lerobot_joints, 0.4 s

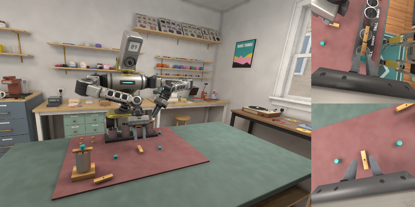R joints 88 15 -103 90 -122 72 84, 537 -15 914, 50 0 -87, -1 -100 0, 35. L joints 93 60 -94 122 -75 61 -32, 371 122 988, 1 -50 -87, -100 -1 0, 16. Torso joints 419. Base. Camera 1206 -222 1269, -90 38 -22, 38 92 6
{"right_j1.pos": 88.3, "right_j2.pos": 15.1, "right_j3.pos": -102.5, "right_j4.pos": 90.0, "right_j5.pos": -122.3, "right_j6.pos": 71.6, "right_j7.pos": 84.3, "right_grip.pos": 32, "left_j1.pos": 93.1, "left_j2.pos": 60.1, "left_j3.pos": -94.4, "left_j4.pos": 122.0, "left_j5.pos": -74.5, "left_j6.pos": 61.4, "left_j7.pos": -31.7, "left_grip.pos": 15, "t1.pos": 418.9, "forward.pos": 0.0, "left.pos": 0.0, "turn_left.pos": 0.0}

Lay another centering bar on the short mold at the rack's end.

{"right_j1.pos": 88.3, "right_j2.pos": 15.2, "right_j3.pos": -102.5, "right_j4.pos": 90.1, "right_j5.pos": -122.4, "right_j6.pos": 71.6, "right_j7.pos": 84.4, "right_grip.pos": 29, "left_j1.pos": 92.7, "left_j2.pos": 58.7, "left_j3.pos": -94.7, "left_j4.pos": 122.0, "left_j5.pos": -75.5, "left_j6.pos": 60.6, "left_j7.pos": -30.3, "left_grip.pos": 0, "t1.pos": 418.9, "forward.pos": 0.0, "left.pos": 0.0, "turn_left.pos": 0.0}
